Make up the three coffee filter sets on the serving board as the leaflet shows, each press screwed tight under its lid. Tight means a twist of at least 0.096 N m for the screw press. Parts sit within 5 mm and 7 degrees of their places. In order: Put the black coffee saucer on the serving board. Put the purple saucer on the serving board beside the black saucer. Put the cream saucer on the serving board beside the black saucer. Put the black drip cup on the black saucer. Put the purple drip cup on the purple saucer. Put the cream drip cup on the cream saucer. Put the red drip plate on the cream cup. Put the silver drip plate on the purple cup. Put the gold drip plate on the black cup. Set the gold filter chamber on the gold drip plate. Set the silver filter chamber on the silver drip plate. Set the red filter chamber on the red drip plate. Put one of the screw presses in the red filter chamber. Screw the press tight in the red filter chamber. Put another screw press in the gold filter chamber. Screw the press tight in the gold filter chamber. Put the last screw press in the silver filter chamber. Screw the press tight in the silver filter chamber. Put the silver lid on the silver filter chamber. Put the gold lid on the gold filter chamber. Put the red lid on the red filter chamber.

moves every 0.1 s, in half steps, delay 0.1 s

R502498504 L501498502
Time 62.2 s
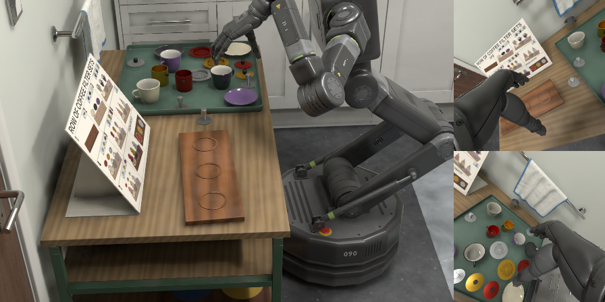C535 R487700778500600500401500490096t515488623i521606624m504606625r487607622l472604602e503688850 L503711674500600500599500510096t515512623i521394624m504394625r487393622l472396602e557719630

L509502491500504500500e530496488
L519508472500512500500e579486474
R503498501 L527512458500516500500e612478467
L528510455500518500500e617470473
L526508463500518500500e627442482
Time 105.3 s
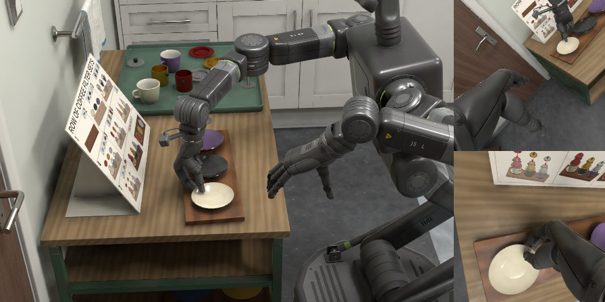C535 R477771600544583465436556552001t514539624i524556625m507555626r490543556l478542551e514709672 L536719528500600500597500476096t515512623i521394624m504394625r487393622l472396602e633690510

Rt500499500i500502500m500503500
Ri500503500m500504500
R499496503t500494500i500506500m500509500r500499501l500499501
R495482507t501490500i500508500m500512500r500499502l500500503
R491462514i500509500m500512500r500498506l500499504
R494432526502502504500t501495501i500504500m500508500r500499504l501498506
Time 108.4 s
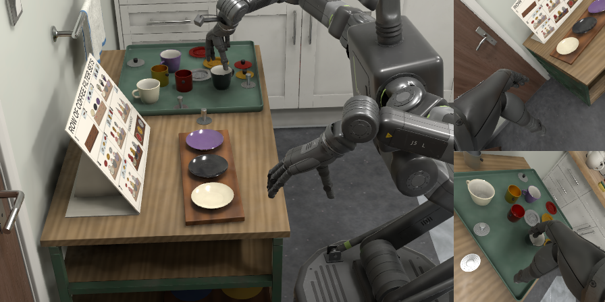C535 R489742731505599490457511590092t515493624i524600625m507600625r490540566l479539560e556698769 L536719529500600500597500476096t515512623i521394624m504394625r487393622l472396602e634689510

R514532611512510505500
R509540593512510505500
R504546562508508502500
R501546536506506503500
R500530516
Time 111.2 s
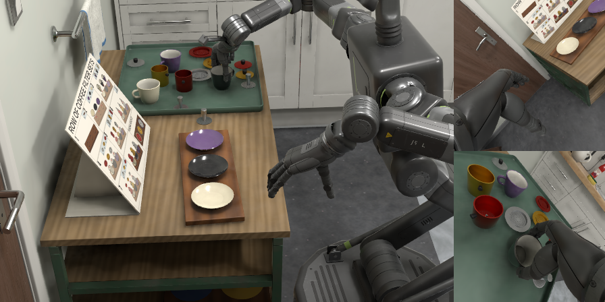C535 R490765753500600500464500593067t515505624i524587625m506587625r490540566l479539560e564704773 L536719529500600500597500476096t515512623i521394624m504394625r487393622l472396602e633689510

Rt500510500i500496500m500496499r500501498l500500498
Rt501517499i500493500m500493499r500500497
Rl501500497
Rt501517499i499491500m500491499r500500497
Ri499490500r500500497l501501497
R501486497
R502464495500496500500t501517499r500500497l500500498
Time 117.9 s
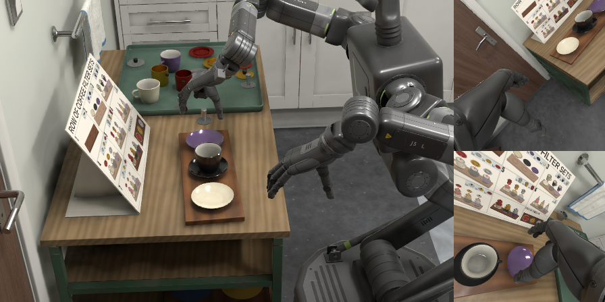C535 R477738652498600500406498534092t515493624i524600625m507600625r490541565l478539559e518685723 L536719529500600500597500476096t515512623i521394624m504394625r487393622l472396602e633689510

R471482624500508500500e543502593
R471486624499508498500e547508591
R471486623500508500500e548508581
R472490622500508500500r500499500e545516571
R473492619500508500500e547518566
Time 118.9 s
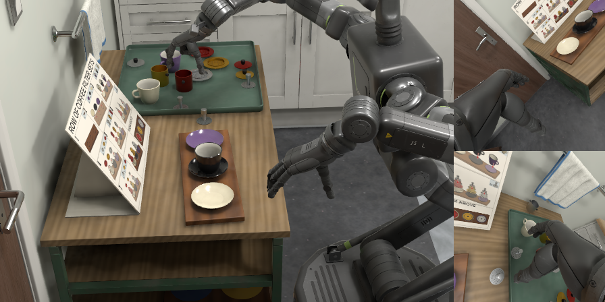C535 R463734712500600500412500547092t515493624i524600625m507600625r490540566l478539559e541691757 L536719529500600500597500476096t515512623i521394624m504394625r487393622l472396602e634689510

R471502620500510500500
R473502619500508500500
R476508620501508502500e528510523
R479512621501508502500
R477514621501508502500
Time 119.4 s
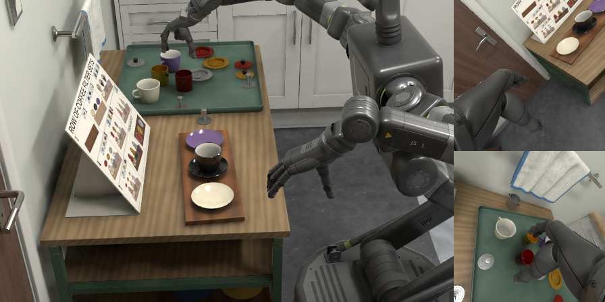C535 R457735738500600500415500552092t515493624i524600625m507600625r490540566l478539559e548695764 L536719529500600500597500476096t515512623i521394624m504394625r487393622l472396602e633689510

R476516620500508500500
R474522616500508500500
R475526613500510500500
R474532612501510502500e488508495
R472538608501508502500e478508489
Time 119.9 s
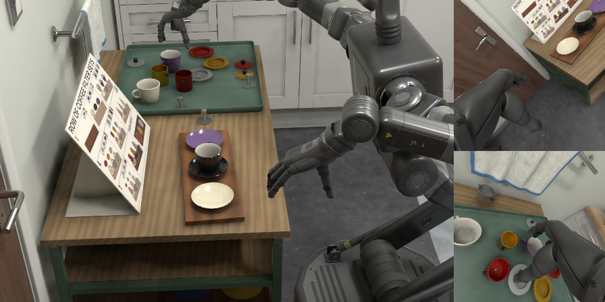C535 R450741769500600499419501559092t515493624i524600625m507600625r490540566l478539559e549698765 L536719529500600500597500476096t515512623i521394624m504394625r487393622l472396602e634689510

R472542597503508501500e473510483
R476544579e467516481
R484546554501506502500e476516485
R490546533
R496532514
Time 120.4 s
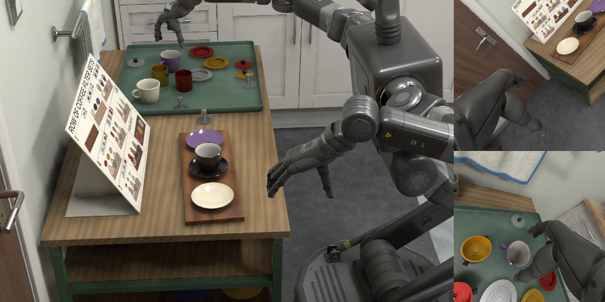C535 R445751786500600500422501562092t515493624i524600625m507600625r490540566l478539559e543702761 L536719529500600500597500476096t515512623i521394624m504394625r487393622l472396602e633689510

hold
hold
hold
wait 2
R501498497
hold
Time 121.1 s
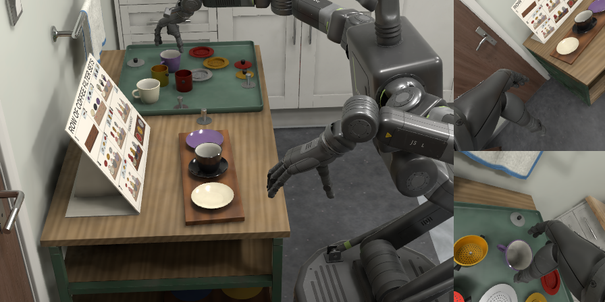C535 R445754787500600500422500563092t515493624i524600625m507600625r490540566l478539559e543702761 L536719529500600500597500476096t515512623i521394624m504394625r487393622l472396602e633689510

hold
R501498497
hold
hold
R504520500
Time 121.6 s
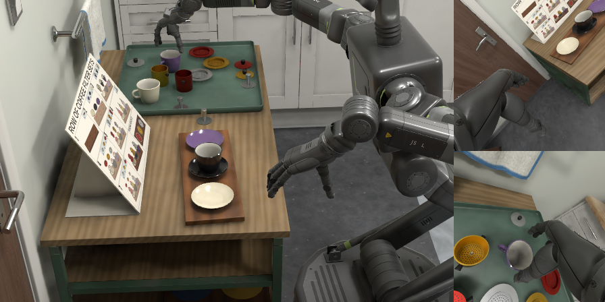C535 R445755787500600500422500563092t515493624i524600625m507600625r490540566l478539559e543702761 L536719529500600500597500476096t515512623i521394624m504394625r487393622l472396602e633689510

R506540499
R507546501
R503534501t500504500i500497500m500497500
R500522500500500500500t500506500i500495500m500495500
R500514500m500495500
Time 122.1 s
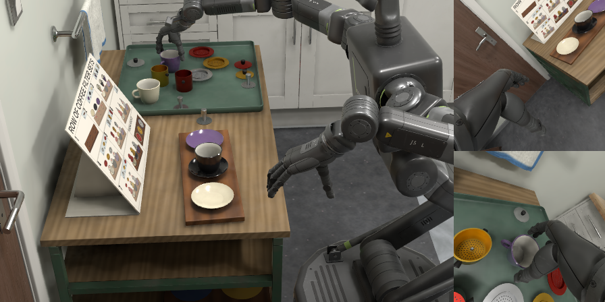C535 R446763787500600500422500563086t515497624i524597626m506598625r490540566l478539559e543706761 L536719529500600500597500476096t515512623i521394624m504394625r487393622l472396602e633689510

R499506498t500505500i500496500m500495500
R502502499t500505500i500495500m500495500
Rt500506500m500495500
R502500499t500505500i500496500m500495500
Rt500505500i500495500m500495500
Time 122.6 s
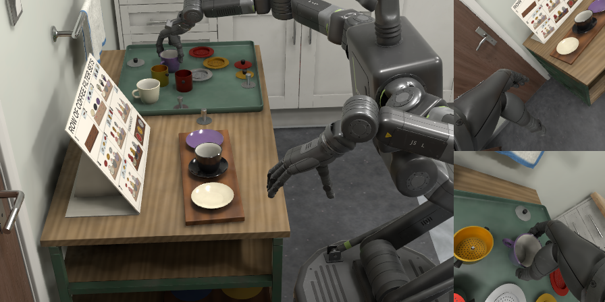C535 R446764787500600500422500563071t515505624i524590625m506590625r490540566l478539559e543706761 L536719529500600500597500476096t515512623i521394624m504394625r487393622l472396602e633689510

Rt500505500m500495500
Rt500505500i500495500m500495500
Ri500499500m500499500
Rt500510500i499496500m500496499r500501498l501500498
Rt501517499i499493500m500493499r500500497
Rl501500497
Rt501517499i499491500m500491499r500500497
Rr500500497l500500498
R503488501500498500500r500500497l500500498
R504472500500494500500m500491499r500500497l500500498
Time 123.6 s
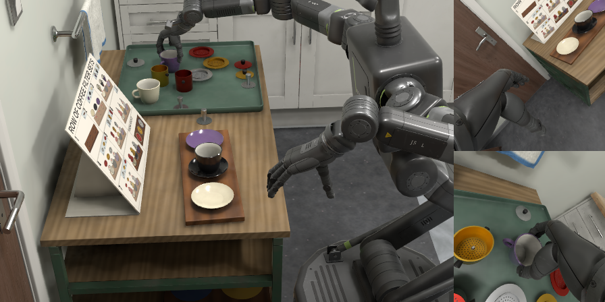C535 R446764787500600500422500562065t515508624i524587625m506587625r490540561l479540555e543706761 L536719529500600500597500476096t515512623i521394624m504394625r487393622l472396602e633689510

R506456499500486500500
R505450497500476500500r500501497l500501498
R505448493500468500500
R503448489500462500500
R505446484498460501500r500501498l500501498
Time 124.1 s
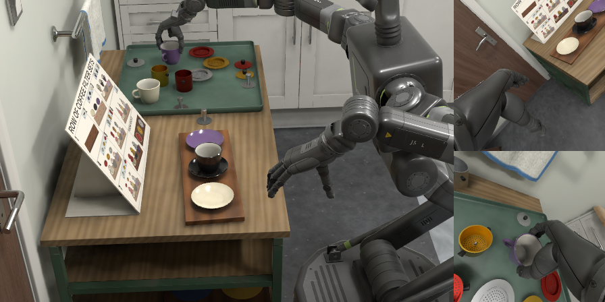C535 R446753785500600500409500542065t515508624i524587625m506587625r490541558l479541552e546704763 L536719529500600500597500476096t515512623i521394624m504394625r487393622l472396602e633689510

R507448483498458501500
R511450478500458500500
R513454473500458500500i500491500r499502499l500501500e514486506
R512456468500460500500
R513458466500460500500
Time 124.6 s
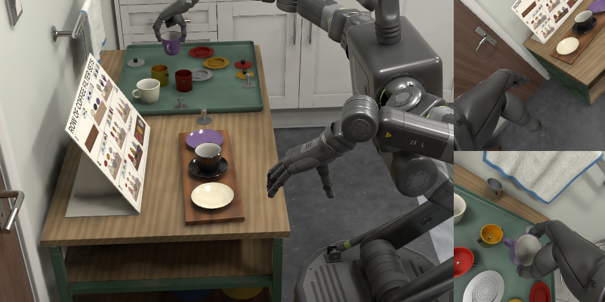C535 R448743780500600500401500513065t515508624i524587625m506587625r490543556l478542551e549701765 L536719529500600500597500476096t515512623i521394624m504394625r487393622l472396602e634689510

R513464461500460500500
R516468457500458500500
R519472456498458501500
R520474457498458501500
R518478458500460500500
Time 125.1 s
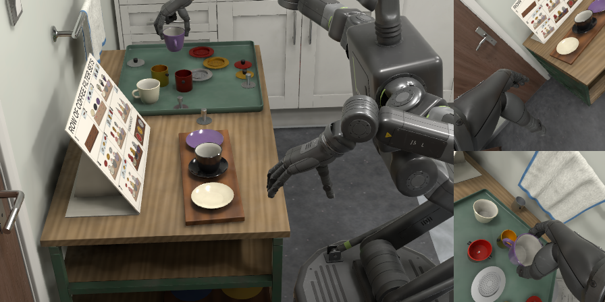C535 R452736769500600500403500475065t515508624i524587625m506587625r490543556l478542551e551701766 L536719529500600500597500476096t515512623i521394624m504394625r487393622l472396602e633689510

R517480455500460500500
R516484450500460500500
R518486449499458498500
R520490448499460498500
R519490451500462500500
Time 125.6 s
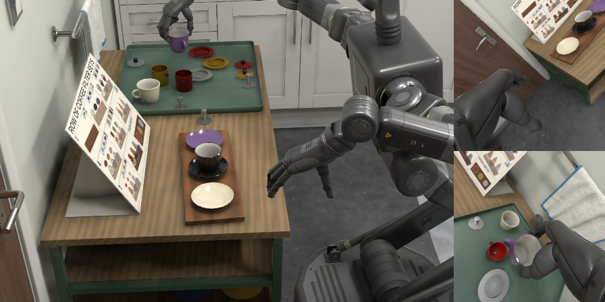C535 R456733759500600500415500447065t515508624i524587625m506587625r490543556l478542551e550701766 L536719529500600500597500476096t515512623i521394624m504394625r487393622l472396602e633689510

R518492457500464500500e498496496
R517490464500468500500e491492496
R513492473499476498500e493492495
hold
R503496496
